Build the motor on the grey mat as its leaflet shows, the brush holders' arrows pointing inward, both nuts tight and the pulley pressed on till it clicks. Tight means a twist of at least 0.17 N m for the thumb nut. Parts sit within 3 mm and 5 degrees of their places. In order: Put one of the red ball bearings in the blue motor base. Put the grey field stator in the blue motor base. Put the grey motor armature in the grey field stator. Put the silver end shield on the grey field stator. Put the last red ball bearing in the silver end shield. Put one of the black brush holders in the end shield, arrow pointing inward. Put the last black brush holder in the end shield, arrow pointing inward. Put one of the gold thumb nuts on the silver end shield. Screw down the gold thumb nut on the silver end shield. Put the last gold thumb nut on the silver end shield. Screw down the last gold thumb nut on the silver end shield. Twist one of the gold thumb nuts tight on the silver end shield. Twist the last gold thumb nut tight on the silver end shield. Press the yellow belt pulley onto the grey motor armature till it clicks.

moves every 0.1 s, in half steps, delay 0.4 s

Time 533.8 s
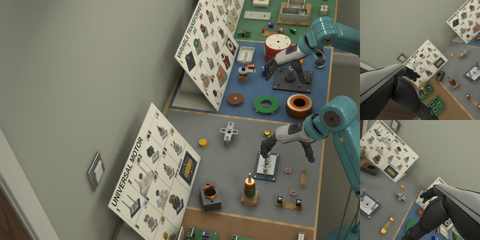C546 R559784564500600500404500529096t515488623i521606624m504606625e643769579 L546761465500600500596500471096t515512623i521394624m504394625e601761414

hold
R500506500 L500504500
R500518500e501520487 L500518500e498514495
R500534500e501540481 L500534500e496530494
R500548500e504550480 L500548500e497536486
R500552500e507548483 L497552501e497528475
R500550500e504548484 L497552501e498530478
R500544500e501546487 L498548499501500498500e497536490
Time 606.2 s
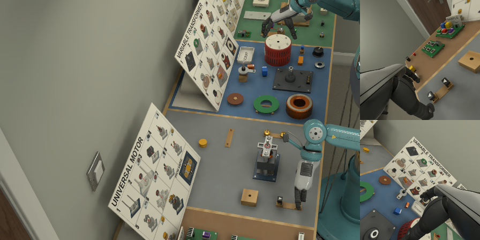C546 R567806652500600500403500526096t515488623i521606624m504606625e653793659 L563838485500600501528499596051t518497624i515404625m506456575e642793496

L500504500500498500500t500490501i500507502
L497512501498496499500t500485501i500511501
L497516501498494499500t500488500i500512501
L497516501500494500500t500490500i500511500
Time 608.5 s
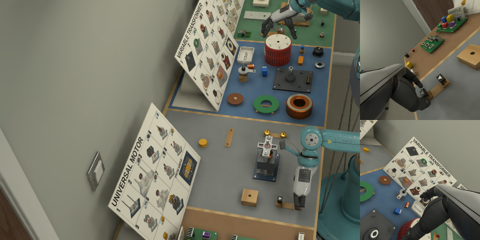C546 R567806652500600500403500526096t515488623i521606624m504606625e653793659 L562846485500600500523500597017t515476624i515431625m506457574e641794499

Lt500495500i500505500
Lt500498499i500502499
L500502500t501494498i501507498m500500499
Lt501489496i502511496m500500497
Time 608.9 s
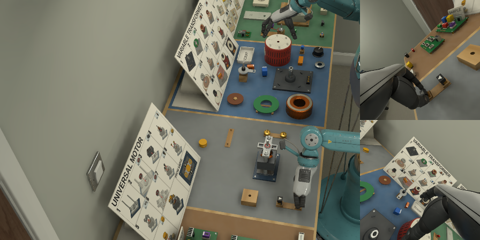C546 R567806652500600500403500526096t515488623i521606624m504606625e653793659 L562846485500600500523500597008t515469625i515437626m506457574e641794499

L500498500t501487496i502512496
L500488500t501487496i502513496m500500497
L500478500m500500497
L499470502500504500500i502512496m500500497e499496487
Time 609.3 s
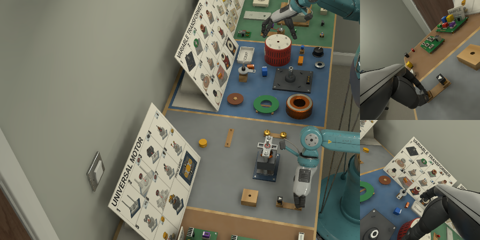C546 R567806652500600500403500526096t515488623i521606624m504606625e653793659 L562846485500600500523500597005t515468624i515439625m506456574e641794499

L497466507501516498500m500500497
L494464519501538498500
L491464527500558500500m500500497
L489466532500570500500
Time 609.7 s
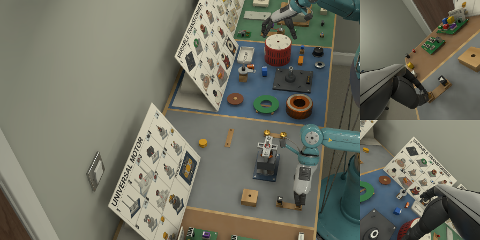C546 R567806652500600500403500526096t515488623i521606624m504606625e653793659 L562843486500600500523500597004t515467624i516440625m506456570e641794499

L488470536500574500500m500500497e517464427
L488472536500576500500e508456421
L488474536502576501500m500499498e500452420
L488474536502576501500e491446421
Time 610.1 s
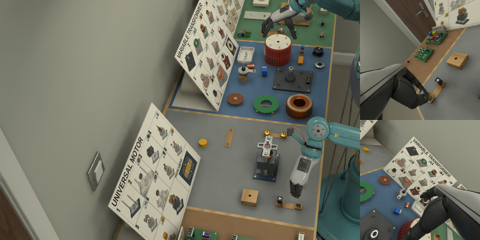C546 R567806652500600500403500526096t515488623i521606624m504606625e653793659 L561836490500600499552500585004t515467624i516440625m506456567e644792492

L488474536502576501500e478440420
L488476536503576499500
L488478534501576498500
L488476534500576500500
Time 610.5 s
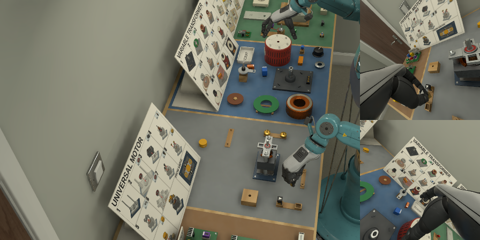C546 R567806652500600500403500526096t515488623i521606624m504606625e653793659 L558830497500600499589501545005t515467624i516440625m506455564e646783476

L488478536502576501500
L485480537503576499500
L485480537503576499500
L486480535503576499500
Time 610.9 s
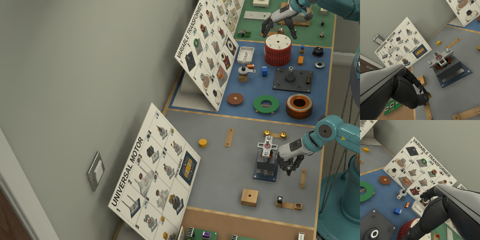C546 R567806652500600500403500526096t515488623i521606624m504606625e653793659 L556825505500600499600500491005t515467624i516440625m506455564e639770460

L485482531502574501500
L482482527500572500500
L484482530500574500500
L486484535503576499500
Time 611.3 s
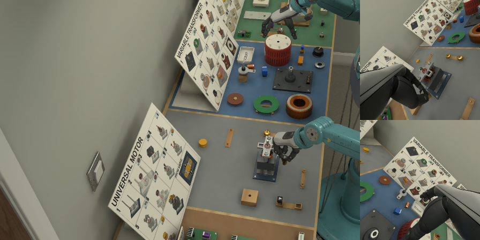C546 R567806652500600500403500526096t515488623i521606624m504606625e653793659 L553821513500600499579500439005t515467624i516440625m506455564e622751449

L487488538503576499500
L487490538502576501500
L488496534500568500500
L492506525500554500500
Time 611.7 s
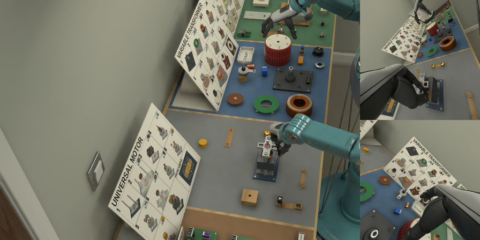C546 R567806652500600500403500526096t515488623i521606624m504606625e653793659 L550817519500600499537499407005t515467624i516440625m506455564e608745450

L495510517500536500500
L497506507500516500500
hold
hold
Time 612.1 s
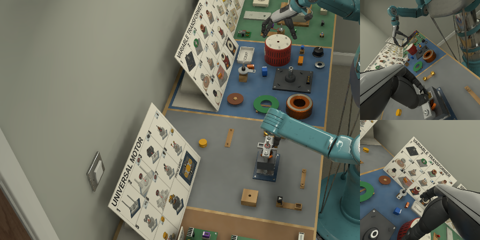C546 R567806652500600500403500526096t515488623i521606624m504606625e653793659 L548816527500600500487500401005t515467624i516440625m506455564e599758460

hold
hold
L500502500
L499506497503500497500
L500508496505498493500
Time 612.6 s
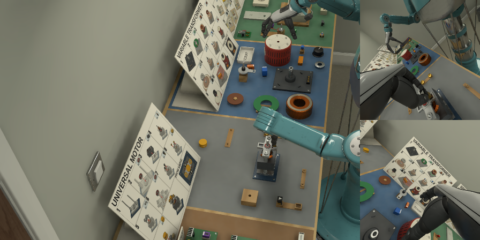C546 R567806652500600500403500526096t515488623i521606624m504606625e653793659 L547817528500600501475501403005t515467624i516440625m506455564e595761465

L500510496
L501510498
L500510500
L500512500
L500498500
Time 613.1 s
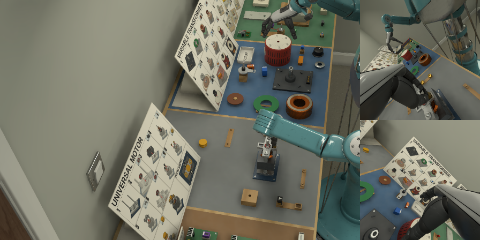C546 R567806652500600500403500526096t515488623i521606624m504606625e653793659 L547818528502600502476503403005t515467624i516440625m506455564e595761465

hold
hold
hold
Lt502489497i502513496m500500499
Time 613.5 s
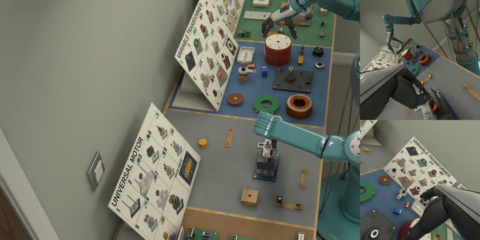C546 R567806652500600500403500526096t515488623i521606624m504606625e653793659 L547819528503600503476504403004t515466624i516439625m506455564e595762466

hold
hold
L500496500503500499500
L500498500505502498500
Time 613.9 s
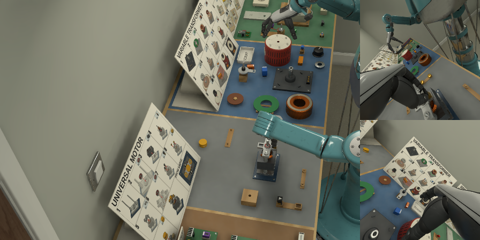C546 R567806652500600500403500526096t515488623i521606624m504606625e653793659 L547819528503600503476503403004t515467624i516439625m506455564e595762465

L499502497505502498500
L498506499
L500508500503500499500
L500512500
